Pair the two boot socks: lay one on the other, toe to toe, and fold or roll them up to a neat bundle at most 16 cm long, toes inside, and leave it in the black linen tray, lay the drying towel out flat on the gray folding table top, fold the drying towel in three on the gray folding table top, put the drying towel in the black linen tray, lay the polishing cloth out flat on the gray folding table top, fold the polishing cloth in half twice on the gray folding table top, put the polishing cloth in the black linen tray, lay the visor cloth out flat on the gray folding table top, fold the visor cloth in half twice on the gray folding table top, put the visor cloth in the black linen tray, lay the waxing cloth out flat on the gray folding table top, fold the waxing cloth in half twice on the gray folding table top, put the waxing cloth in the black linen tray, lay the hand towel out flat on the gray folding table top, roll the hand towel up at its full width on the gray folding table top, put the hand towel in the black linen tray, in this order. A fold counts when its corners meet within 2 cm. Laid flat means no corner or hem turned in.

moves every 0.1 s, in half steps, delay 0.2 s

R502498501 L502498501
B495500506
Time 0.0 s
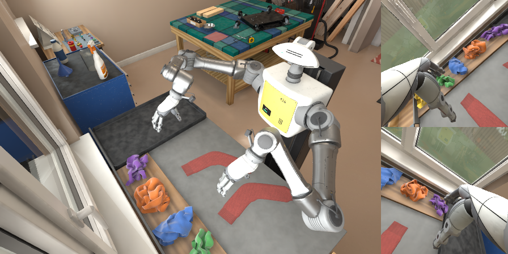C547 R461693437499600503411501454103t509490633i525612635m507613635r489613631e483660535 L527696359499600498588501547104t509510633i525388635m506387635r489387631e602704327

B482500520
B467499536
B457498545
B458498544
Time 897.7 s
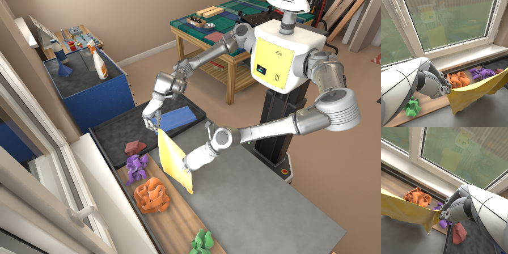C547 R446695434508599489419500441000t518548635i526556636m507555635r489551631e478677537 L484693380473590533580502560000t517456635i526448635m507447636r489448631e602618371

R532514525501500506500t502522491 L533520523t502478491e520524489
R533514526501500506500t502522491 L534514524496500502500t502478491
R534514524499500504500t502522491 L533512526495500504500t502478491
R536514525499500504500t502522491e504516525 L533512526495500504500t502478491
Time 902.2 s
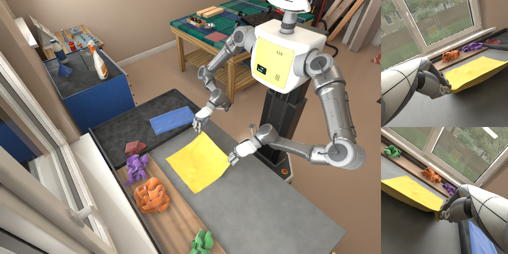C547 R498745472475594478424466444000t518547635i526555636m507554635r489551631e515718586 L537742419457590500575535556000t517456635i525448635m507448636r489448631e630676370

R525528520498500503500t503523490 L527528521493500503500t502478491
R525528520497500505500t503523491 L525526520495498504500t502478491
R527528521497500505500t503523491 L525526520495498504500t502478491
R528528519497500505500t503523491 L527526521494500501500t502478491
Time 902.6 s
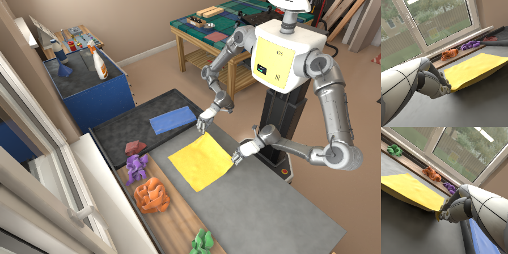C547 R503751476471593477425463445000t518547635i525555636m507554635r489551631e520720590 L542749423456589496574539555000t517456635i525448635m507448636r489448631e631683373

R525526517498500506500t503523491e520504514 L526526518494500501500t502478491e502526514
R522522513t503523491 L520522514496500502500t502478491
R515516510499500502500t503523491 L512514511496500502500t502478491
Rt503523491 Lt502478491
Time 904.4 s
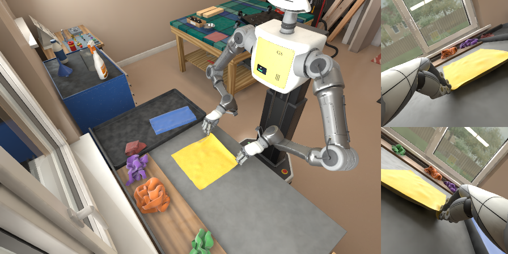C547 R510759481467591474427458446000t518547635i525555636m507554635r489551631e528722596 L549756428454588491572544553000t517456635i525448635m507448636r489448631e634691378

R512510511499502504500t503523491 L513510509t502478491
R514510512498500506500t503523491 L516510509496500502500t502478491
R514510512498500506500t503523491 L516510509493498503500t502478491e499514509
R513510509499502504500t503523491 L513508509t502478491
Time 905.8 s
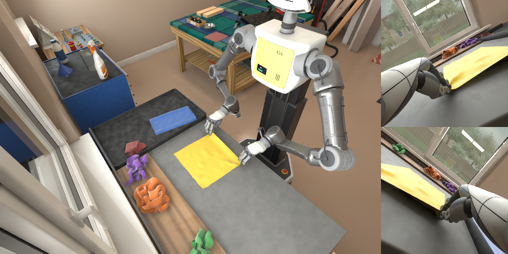C547 R513763485461588474429453448000t518547635i525555636m507554635r489552631e533723598 L553760430451586485570549552000t517456635i525449635m507448636r489448631e635696381

R508484523503500495500t496476499i499519499m500516500r500512499 L520484502502498494500t497518500i500480499m500483500r500488499
R507480525505500493500t498486500i499509499m500507500r500507499e491486516 L525478503501498491500t498509500i499489499m500492499r500492499
R504470525506500492500t499495500r500503499 L526468498502498490500i499496499
R503460524507500490500 L522458493502498487500e507468480
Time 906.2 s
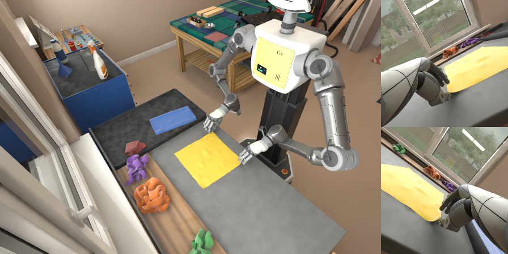C547 R514761488463589475428455447026t515530634i525573636m507572635r489574632e534721601 L557758430453587486571547553029t515472634i526428636m507426636r489428632e638695380

R493450520509502487500t500501500 L514448488503496482500
R483440510512502486500t500501500e464488492 L504442483502496480500
R484452506510500490500 L501454488501498484500
R493476503 L501476496m500501500
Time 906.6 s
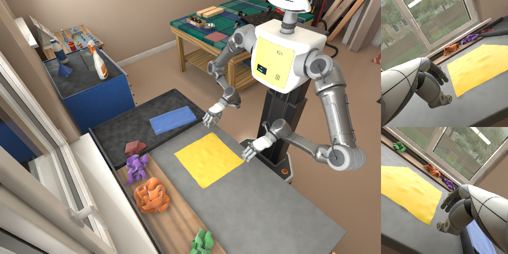C547 R515753493470593480425464445035t514525634i525576635m507576635r489576631e530718604 L561750429462592487574538555035t514475634i525424635m506424635r489424631e640689376

hold
hold
R501498498t500499500i500501500m500501500r500501500 L497500500i500499500m500499500r500499500
R491500489501500498500t499495500i500504500m500505500r500505500 L482500495501500498500t499504500i500496500m500495500r500496500
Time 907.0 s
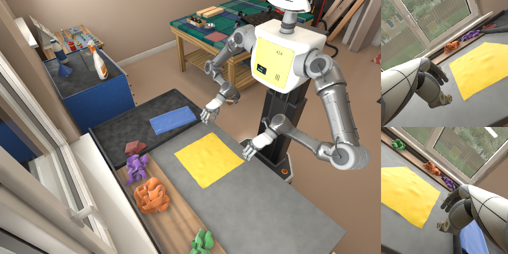C547 R513747494474595484423470444034t514526634i525576635m507576635r489576631e526717603 L561744427469594487576532556034t514475634i525424635m506424635r489424631e639684374

R478500475502500497500 L464498489501500496500i500495500r500495500e467488494
R466498462505502493500 L445500484501500491500
R457498453507502490500t500499500e458506441 L432504479502500487500
R458504451507502490500 L430504478502500487500
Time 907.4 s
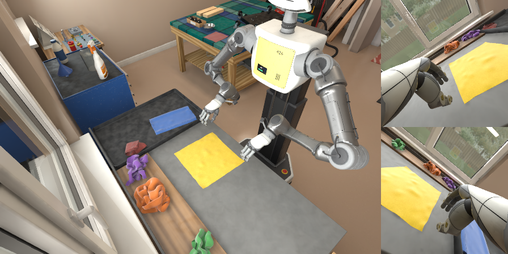C547 R511747491475596485423471443041t514522634i525579635m507580635r489580631e525718600 L558744426471595488577531556040t514477634i525421635m506421635r489420631e636683373

R459508454507502490500 L434504479504500488500e446476494
R464510458507502490500 L444506483504500488500
R466508462506502492500e467494453 L449508486502502490500
R472510466506502492500 L455510488501502488500
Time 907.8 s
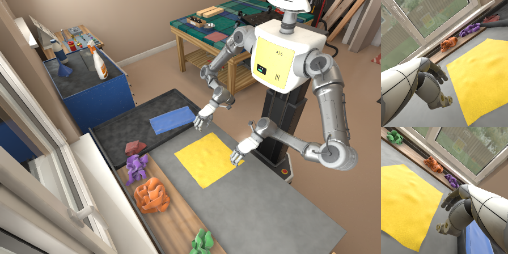C547 R502749481482598491420480443043t514521634i525580635m507581635r489581631e517719587 L543746421480597490579522557043t514479634i525419635m506420635r489418631e625679372

R475510470506502492500 L459510489504500488500
R478514472504500491500 L465514488502500490500e464488502
R479518474503500492500 L471518489503500492500
R482522477503500495500 L472522491503500495500
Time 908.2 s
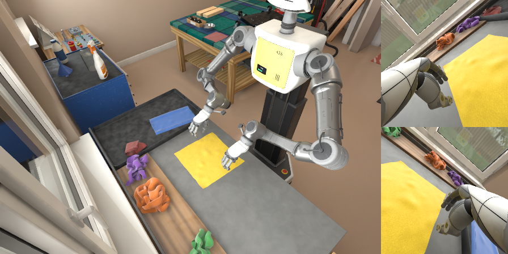C547 R496751473489599496418488444043t514521634i525580635m507581635r489581631e512718578 L533749418489599492581514557043t514479634i525419635m506420635r489418631e616676372

R484526481503500495500 L476524493503500495500
R487530484503500495500 L479528492503500495500
R489532488503500495500 L482530495503500495500
R493528493503500495500 L490526498503500495500e485504507
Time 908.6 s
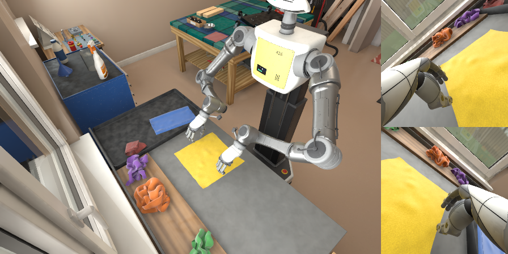C547 R492756468494600499418495443043t514521634i525580635m507581635r489581631e510718572 L527754415494600495582508557043t514479634i525419635m506420635r489418631e611676373

R498518496 L496518499
R501508498 L500508500
L502502501
hold
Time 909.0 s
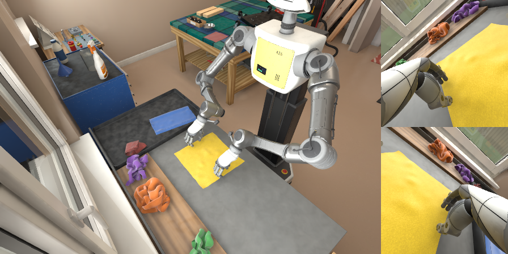C547 R490762466497600502418499443043t514521634i525580635m507581635r489581631e510719569 L524760414498600497582503557043t514479634i525419635m506420635r489418631e608677375

hold
R502500501 L502500501
R502502501 L502502501
R502504501 L502504501
R500504503 L502504501
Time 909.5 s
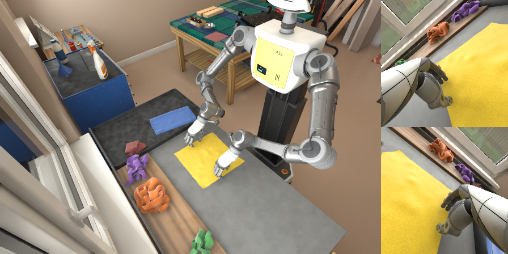C547 R490763466497600501418499443043t514521634i525580635m507581635r489581631e510719569 L524760414498600497582504557043t514479634i525419635m506420635r489418631e608678375

R500504503 L502504501
R502506501 L502504501
R502506501 L502506501
R502506501 L502506501
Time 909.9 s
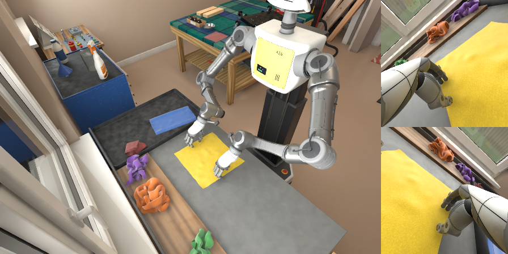C547 R490764466497600501418499443043t514521634i525580635m507581635r489581631e511719570 L524761414498600497582504557043t514479634i525419635m506420635r489418631e608679375

hold
Lt500501500
L500504500500500500500
hold
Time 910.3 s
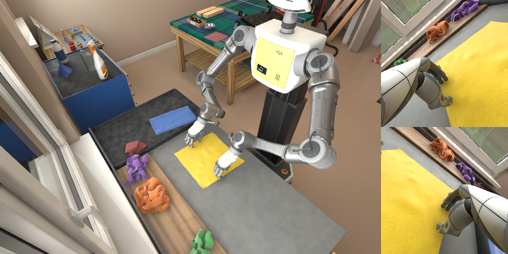C547 R491764466497600501418499443043t514521634i525580635m507581635r489581631e511719569 L524762414498600497582503557043t514478634i525419635m506420635r489418631e608679376

R500506503500500500500 Lt500501501
L502504501
Rt500499501
Rt500503500i500498500m500497500r500497500 Lt500498500i500503500m500503500r500503500
R500504500t501504500i500496500m500495500r500495500 L502504501t501495500i500505500m500504500r500505500
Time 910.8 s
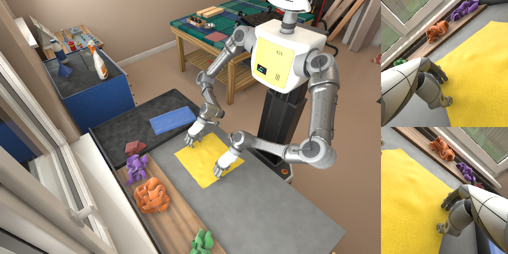C547 R490765466498600502418499443043t514521634i525580635m507581635r489581631e511719569 L524762414498600498582503557043t514479634i525419635m506420635r489418631e608679375

Rt501505500 Li500505500m500504500r500505500
Ri500497500m500495500r500495500 Li500505500m500504500r500505500
R500504503i500497500m500495500r500495500 Lt501495500i500505500m500504500r500505500
Rt501504500m500495500r500495500 Lt501495500i500505500m500504500r500505500
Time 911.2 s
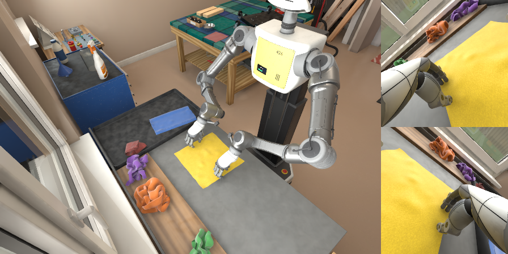C547 R490764466498600502418499443037t514523634i525577635m507576635r489577631e511719569 L524762414498600498582503557037t514477634i525424635m506424635r489423631e608679375

Rt501505500i500497501m500495500r500495500 Li500505500m500504500r500505500
Ri500497501m500495500r500495500 Lt501494500i500505500m500504501r500505500
Rt501505500i500496500m500495500r500495500 Lt501494500i500505500m500504501r500505500
Rt501505500i500494500m500495500r500495500 Lt501494500i500505500m500505500r500505500
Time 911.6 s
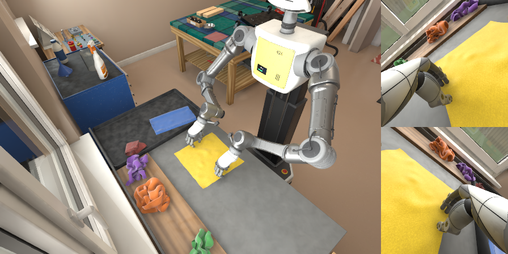C547 R491764466498600502418499443030t514525634i525574635m507570635r489570631e511719569 L524762415498600498582503557029t514475635i525430635m506429635r489430631e608679375

Rt501506500i500494500m500495500r500495500 L501502498t501493500i500505500m500506500r500505500
Rt501506500i500495500m500495500r500495500 L501504498t501493500i500505500m500506500r500505500
Rt501506500i500494500m500495500r500495500 Lt501493500i500506500m500505500r500505500
Rt501506500i500494500m500495500r500495500 Lt501493500i500506500m500506500r500505500
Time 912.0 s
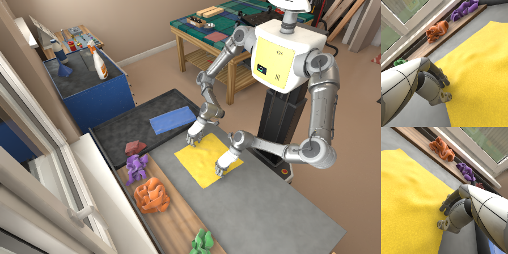C547 R491764466498600502418499443020t515529635i525567636m507564635r489564631e511719569 L524761414498600498582503557017t515469635i525436636m506435636r489436631e608679375

Rt501507500i500494500m500495500r500495500 Lt501492499i500506499m500506499r500505500
Rt501507500i500494500m500495500r500495500 Lt501492499i500507499m500506499r500505500
Rt501507500i500494500m500495500r500495500 L500504500t501492499i500506499m500506499r500505500
Rt501507500i500493500m500495500r500495500 Li500506499r500505500
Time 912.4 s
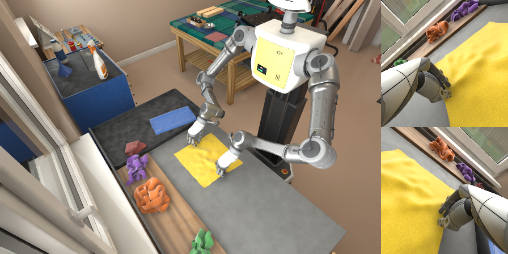C547 R491764466498600502418499443008t516535635i525560636m507558635r489558631e511719569 L524761414498600497582503557005t516464635i525442636m506442635r489442631e608679375

Rt501507500i500493499m500495500r500496500 Lt501494499m500504500r500504500
Rt501508500r500497500 Lt501494500m500504500
Rt501508499 L503504500t501494500
Rt501509499i499501500 Lt501496500i499500500m500501500
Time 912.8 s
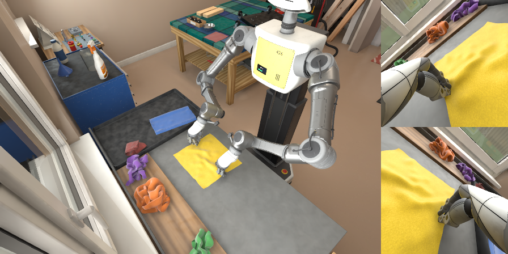C547 R490764466498600502418499443000t517540636i525552635m507552636r489552631e511719569 L524761414498600497582503557000t517459635i526447635m507446635r489448632e608679375

R499504502t501510497i498497499m499498498 L502506501t501492497i498504498m500504498
Rt502514495i498494498m499496498 Lt502487496i498507498m499505498
Rt502514494i498492497 Lt502486495i498507497m499506497
Rt502513495 Lt502486496
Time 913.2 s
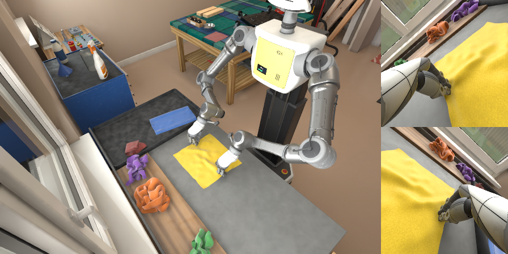C547 R490764466498600502418499443000t517544636i525554636m507552636r489551631e511719569 L524761414498600497582503557000t517458635i525447635m507447636r489448632e608679375

Rt501513496m500496498 Lt501487496m500505498
Rt501513496 Lt501488496
Rt501513496 Lt501488496
Rt502514495i498492497 Lt501486495i498508497
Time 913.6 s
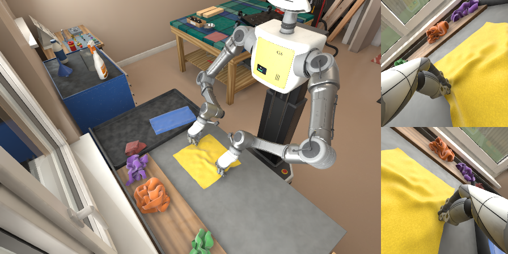C547 R490764466498600502418499443000t517545635i525554635m506551636r489551631e511719569 L524761414498600497582503557000t517456635i525447635m506447636r489448632e608679375

Rt502521492i497489496m499495497 Lt502480492i497512495m499506496
Rt503522491i497487495m499494497 L503504500t502479492i497513495m499506497
Rt502522491 Lt502479491
Rt502522491i496488495 Lt502481492
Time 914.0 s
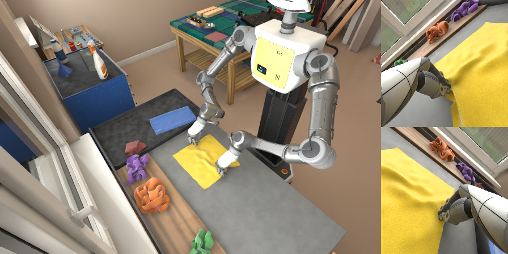C547 R490764466498600502418499443000t518546635i525554636m506551635r489551631e511719569 L524762415498600497582503557000t518454634i526446636m506451634r489448632e608679376

Rt502521491m500495497 Lt502481492
Rt502521491 Lt502481492
Rt502521491 Lt502481492
Rt502521491 Lt502481492
Rt502519492i497489495m500497497r500501500 Lt502483492i494511495m500500499
Rt501509496i498496498m500504499r500506500 Lt500493496i496503498m501493501r500494500
Rt499495499i500506500m500509501r500508500 Lt499506499i498492500m501481504r500492500
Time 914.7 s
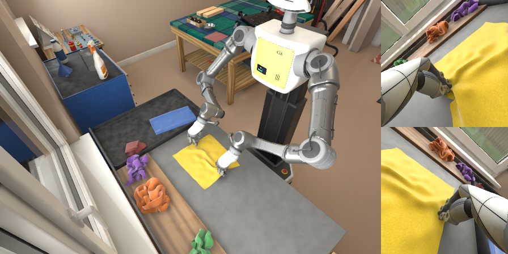C547 R490764466498600502418499443000t518547634i526554636m506549635r489551631e511719569 L524762414498600497582503557000t518453634i528447635m505454633r489448632e608679376

R502502501t498488500i500511501m500511501r500511500 Lt498513501i500488501m501481503r500488500
Ri501513501m500509501r500508500 Lt498512501i501485501m500484502r500492499
Rt498491501i499512500m500509500r500508500 Lt498511501i500487500m500489500r500492500
Rt499494501i499510499 Lt499507500i499490499m500492500
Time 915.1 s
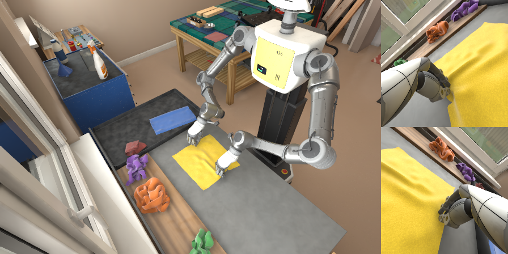C547 R490765466498600501418499443000t517543634i525558635m507557635r489559631e511719569 L524762414498600497582503557000t517457633i525442635m506441635r489440631e608679376

Rt499495501i499508499 Lt499506501i499494499
R500502503t499495501i500501500 Lt499505501i499495500m500494501
Rt499497501i500502501 Lt500494499i500504500m500501500r500502500
R500504503t500505499i500499500m500499500r500497500 Lt502481494i499512497m500507498
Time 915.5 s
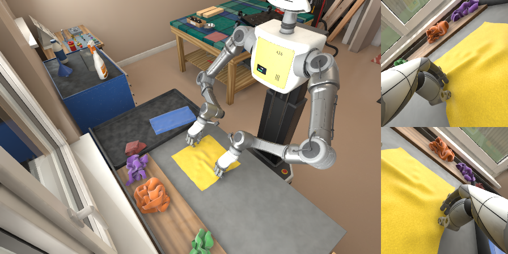C547 R490765465498600501418499443016t516536634i524571635m507566635r489567631e511719569 L524762414498600497582503557020t516465633i524428635m506429635r489433631e608679376

Rt501511497i500496499m500497499 Lt503469487i499520494m500511496
Rt501515495i499493498m500496498 L502502501t503472487i499517494m500510497
Rt501511497m500497499 Lt500486494i499508498m500505499
Rt500504499i500498500 Lt499494498i499506499m500501501r500501500
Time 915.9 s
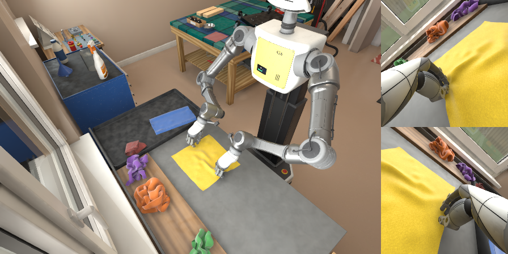C547 R490765466498600502418499443008t517542633i525569635m507564634r489564631e511719569 L524762414498600497582503557000t519448628i524438632m506436632r489435631e608679376

Rt497484504i501503502m500505502r500504500 Lt499497499i499505499r500502500
Rt496480504i501507502m500510502r500508500 Lt498502501i500502500m500498501r500499500
R502504501t497481503i501511502m500515502r500510500 Lt496514504i500494501m500492502r500493500
Rt498486501i501512501m500513501 Lt495524505i501488502m500487502r500490500
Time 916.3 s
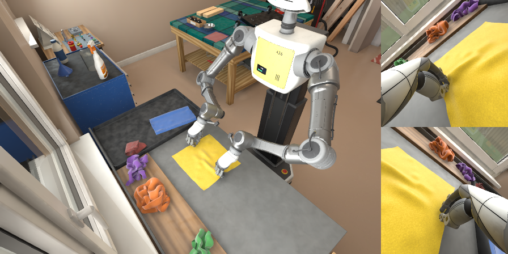C547 R490765466497600501418499443006t517542632i524566634m507564634r489566631e511719569 L524762414498600497582504557000t519448629i524438633m506438633r489436631e609679376

Rt498486501i501510501m500510500 Lt496523504i501486502m500488502r500490500
R500504503t498487501i501509501m500507500 Lt497517502i501487502m500490501
Rt498488502m500504501 Lt498514501i500491501m500493501
Rt499498501i500502500m500501500r500498500 Lt498512501i500493500
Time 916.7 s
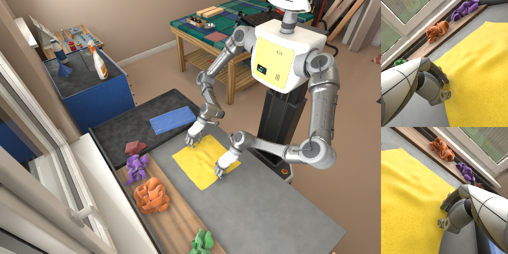C547 R490765466497600501418499443028t516531633i525574635m507578635r489575631e511719569 L524762414497600497582504557023t516466633i525427635m506426635r489425631e609679376

Rt500509499i499494499m500496500r500497500 Lt498512501i500494500
R503504502t502520495i499486497m500493498 Lt498511502i500496501
Rt503528491i498483496m500491498 L502504501t499501501i500501500m500499500r500502500
Rt501518494i499490497r500499500 Lt501489498i500507499m500503499r500503500
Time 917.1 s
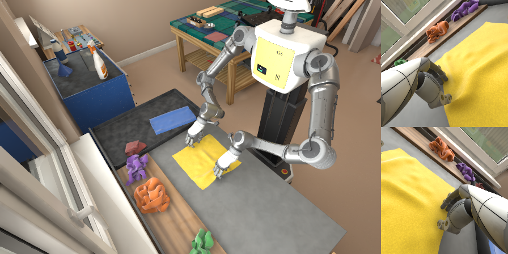C547 R490765466498600502418499443027t516532633i525574635m507578635r489572631e511719569 L524762414498600497582504557037t515474633i525420635m506422635r489424631e608679376

Rt499503500i500498500m500497500r500497500 Lt502479495i499513497m500507498
Rt498495502i500501501m500500501r500496500 L502504501t502475493i499513497m500507498
R500502503t498492503i500502501 L502500501t501486496i499508498m500505499r500502500
Rt498492503i500502501m500501501r500497500 L502500501t497517504i501493502m500496502r500497500
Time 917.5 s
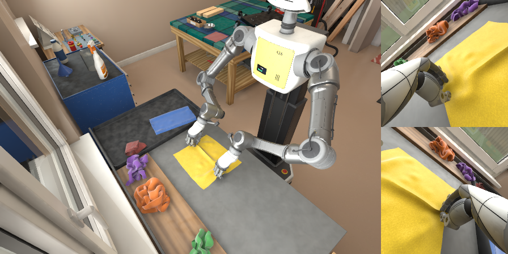C547 R490765466498600502418499443002t519549629i524564633m507570633r489570631e511720569 L524762414498600497582503557018t517462631i524428634m506426634r489426631e608679376

Rt498493503i501503502 L502502501t496523506i501489503
R502504501t498494502i501504502m500502502 Lt497518504
L502506501t498510502i501494502m500496502
Rm500501501r500499500 Lt499508501i501496501
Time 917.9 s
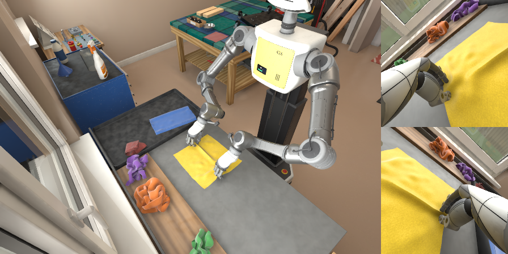C547 R490765466497600501418499443010t517541632i524565634m507571634r489567631e511720570 L524762414497600497582504557027t516468633i525426635m506425635r489424631e609679376

L502506501t498509502i501495501
Rt499496502 Lm501497501
L502506501t498509502
Lt498509501
R500506503t499496501r500499500 Lt498510501m500498500
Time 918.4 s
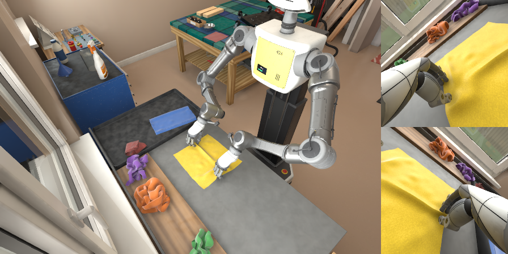C547 R490765466497600501418498443012t517540633i524565634m507571635r489566631e511720569 L524762414497600497582504557032t515471634i525423636m506424636r489424631e608679376

Lt498510501m500498500
Rt499493501i500503500m500502500r500502500 L504506501t498514501i500496500m500494500r500496500
Rt498487502i500509501m500506501r500510500 L504504501t497519500i499492500m500490500r500492500
Rt497482501i500514501m500510501r500511500 Lt497521499i499490499m500489499r500492500
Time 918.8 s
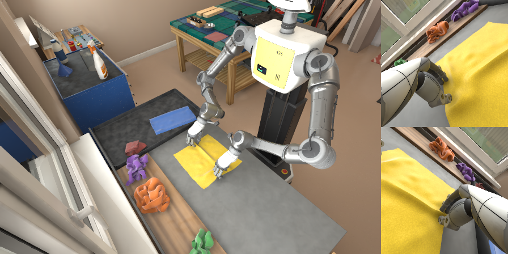C547 R490765466498600501418499443013t517539633i525567635m507571635r489565631e511719569 L524762414498600497582504557035t515473634i525421636m507422636r489424631e608679376

Rt497481501i500513501r500511500 L503504502t497517499i499496500m500496500
R502506501t497482500i500511500m500507500r500509500 Li500500499
Rt498485500i501507500m500505500 Lt500495500i500504500m499502500r500501500
Rt498486501i501506500m500505500 Lt502473498i500512499m499506499r500503500
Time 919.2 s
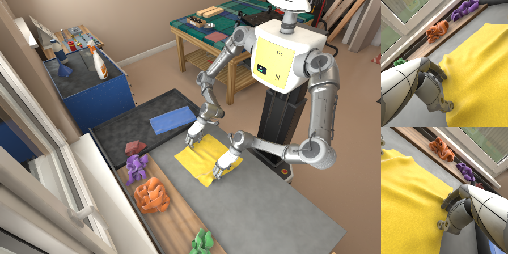C547 R490765466498600501418499443036t515527633i524579635m507580635r489577631e511719569 L524762414498600497582503557062t512491633i524413636m507413635r489415631e608679376

R502506504t498488501 Lt504458493i499518497m499510498
Rt498490501 Lt504460491i499519496m500511498r500503500
R502504504t500500501i500499500r500498500 L500502500t501478494i499513497m500511499r500506500
Rt501511499i499493499m500497500r500497500 L502502501t498499501i500505500r500509500
